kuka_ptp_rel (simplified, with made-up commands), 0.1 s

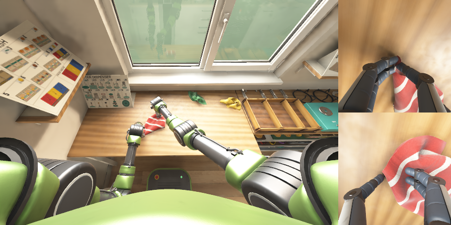R joints -31 39 36 -9 -41 -165, 628 104 800, -8 -3 -100, -93 -37 9, 46, tips 0 -32 146, 12 31 147, -12 31 147. L joints -5 -15 108 -15 -57 -155, 431 217 807, -2 -1 -100, 96 28 -2, 0, tips 0 11 145, 12 -1 145, -12 0 146. Torso joints 682. Base. Head 0 58. Camera 102 1 1673, 53 0 -85, 0 -100 0

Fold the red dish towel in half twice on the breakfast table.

R: PTP_REL {A1 -0.03, A2 -0.35, A3 0.66, A4 0.03, A5 -0.31, A6 -0.02}
R: GRIP(38.8)
R: SET_thumb({thumb_x 0.0, thumb_y 5.3, thumb_z 0.0})
R: SET_index({index_x 0.0, index_y -4.7, index_z -0.1})
R: SET_middle({middle_x 0.0, middle_y -4.6, middle_z -0.1})
